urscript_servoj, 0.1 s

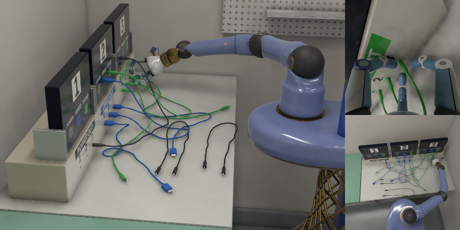R joints 74 97 81 61 119 -23 -35, 700 -415 842, 86 1 -52, -52 -2 -86, 28, tips 0 -21 131, 20 11 132, -20 11 132. Torso joints 523. Base. Camera 300 1646 1645, 10 -90 -42, -99 -12 1
servoj([1.2992, 1.6884, 1.4053, 1.0647, 2.0692, -0.4035, -0.6186])
rq_move(204)
set_thumb([0.000, -0.021, 0.131])
set_index([0.020, 0.011, 0.132])
set_middle([-0.020, 0.011, 0.132])
set_torso([0.523])
set_base([0.000, 0.000, 0.0000])

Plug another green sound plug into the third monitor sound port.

servoj([1.2969, 1.6888, 1.4060, 1.0613, 2.0697, -0.4052, -0.6195])
rq_move(199)
set_thumb([0.000, -0.025, 0.133])
set_index([0.020, 0.012, 0.133])
set_middle([-0.019, 0.012, 0.133])
set_base([0.000, 0.000, 0.0004])
